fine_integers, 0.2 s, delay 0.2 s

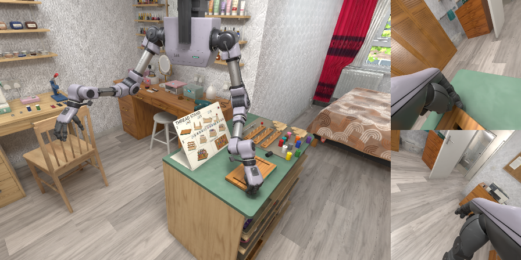R 595 -425 961, 0 0 -100, 100 0 0, 96, tips 15 -12 123, 26 105 124, 5 106 125, -16 106 122, -40 102 103. L 432 490 759, 2 -1 -100, -79 -62 -1, 0, tips 11 -59 116, 20 -36 120, 5 -48 67, -12 -43 56, -28 -40 51. Base. Camera 1189 512 1510, -81 -33 -49, -39 92 2
59475,-42530,96139,22200,22202,18,9600,1502,-1198,12309,2592,10543,12444,500,10619,12530,-1610,10618,12174,-3972,10202,10319,43244,49034,75907,-28219,13763,-300,0,1126,-5915,11626,1953,-3644,11964,500,-4753,6655,-1180,-4320,5585,-2775,-4019,5117,0,0,0

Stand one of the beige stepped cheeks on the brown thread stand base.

59219,-42458,95977,22213,22214,-5,9600,1500,-1193,12310,2592,10539,12445,500,10616,12531,-1610,10615,12175,-3972,10200,10320,42836,49199,75780,-28255,13791,-50,0,1961,-7763,10488,1770,-1153,9951,500,-4617,6528,-1161,-4289,5654,-2752,-4036,5199,8,-3,-3
